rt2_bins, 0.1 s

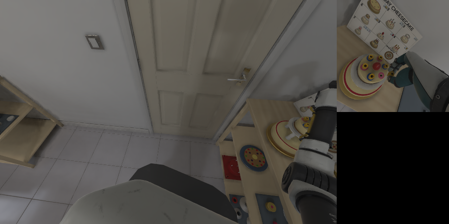R 557 -520 226, 0 0 -100, 38 -92 0, 9, tips 15 34 125, 24 58 125, 6 59 126, -10 42 57, -22 41 51. Base. Camera 60 26 695, 55 22 -80, 37 -93 0

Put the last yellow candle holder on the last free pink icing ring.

0 128 127 128 128 128 128 255 128 128 128 128 128 128 128 128 128 128 128 128 128 128 128 128 128 128
